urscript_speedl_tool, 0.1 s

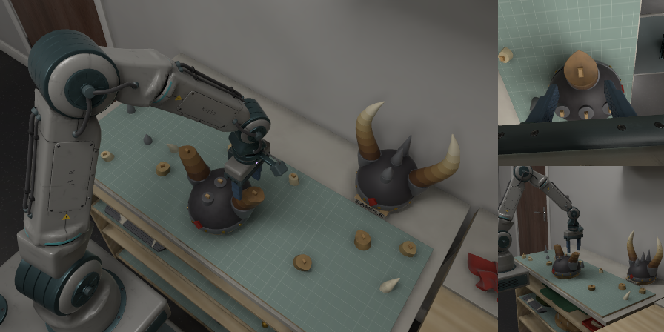R 11 841 574, 0 100 1, -60 1 -80, 62. Base. Camera 1042, 1 80 60, 100 -2 0

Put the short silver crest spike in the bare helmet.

speedl(in_tool([-0.227, -0.024, -0.076, 0.00, 0.00, 0.00]), a=5)
rq_move(112)
set_base([0.000, 0.000, 0.00])
